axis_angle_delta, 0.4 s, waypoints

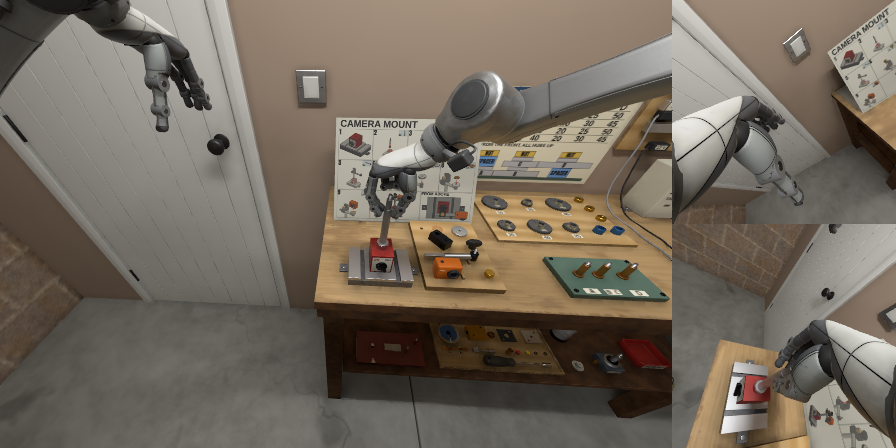R 554 -76 179, 0 -1 -100, 42 91 -1, 15, tips 16 34 133, 26 66 135, 6 65 134, -11 47 61. L 585 292 354, 0 0 -100, -100 0 0, 104, tips 9 10 133, 25 -112 135, 7 -113 135, -11 -113 131. Base. Camera 140 5 484, 77 4 -64, 5 -100 0

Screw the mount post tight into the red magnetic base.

right position: 0.2 -0.3 0.0; rotation: 0.01 0.01 1.00 51.6; gripper: 2.2; thumb: 0.0 -0.3 0.1; index: 0.0 0.3 0.0; middle: 0.1 0.5 0.1; ring: 0.0 -0.3 1.0
left position: 0.1 -0.1 0.0; rotation: -0.53 0.84 0.09 0.1
base: 0.0 0.0 0.0
